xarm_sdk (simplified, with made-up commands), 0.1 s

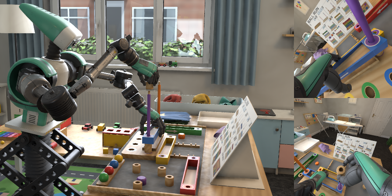R 526 -96 336, 1 53 -85, 100 0 1, 14, tips 16 26 124, 15 65 125, 7 45 63, -10 43 56, -22 42 51. L 520 38 77, 0 12 -99, -100 4 0, 71, tips 15 -4 124, 24 -90 125, 6 -89 126, -10 -43 69, -21 -39 60. Base. Camera 731 -1541 549, -14 97 -19, 99 15 1
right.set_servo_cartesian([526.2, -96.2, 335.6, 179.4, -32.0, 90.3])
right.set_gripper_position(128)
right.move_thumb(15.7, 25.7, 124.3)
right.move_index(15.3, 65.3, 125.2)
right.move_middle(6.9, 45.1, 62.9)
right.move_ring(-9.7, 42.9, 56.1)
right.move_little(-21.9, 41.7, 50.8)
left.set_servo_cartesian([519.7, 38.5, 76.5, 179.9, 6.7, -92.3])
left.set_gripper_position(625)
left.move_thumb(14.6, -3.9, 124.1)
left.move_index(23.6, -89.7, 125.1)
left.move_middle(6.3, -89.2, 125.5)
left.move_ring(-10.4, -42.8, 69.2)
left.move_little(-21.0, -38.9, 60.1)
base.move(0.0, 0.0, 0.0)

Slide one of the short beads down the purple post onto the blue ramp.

right.set_servo_cartesian([527.0, -96.1, 335.2, 179.4, -32.0, 90.3])
right.set_gripper_position(4)
right.move_thumb(16.7, 36.6, 121.7)
right.move_index(16.3, 55.2, 122.5)
right.move_middle(6.9, 45.2, 62.9)
right.move_ring(-9.9, 42.3, 55.9)
right.move_little(-21.6, 41.7, 50.8)
left.set_servo_cartesian([521.3, 38.9, 83.9, 179.1, 6.5, -92.6])
left.move_thumb(14.7, -3.8, 123.8)
left.move_index(23.6, -89.3, 126.0)
left.move_middle(6.3, -89.1, 125.6)
left.move_ring(-10.4, -42.8, 70.2)
left.move_little(-20.7, -38.9, 60.0)
base.move(0.1, 0.0, 0.0)
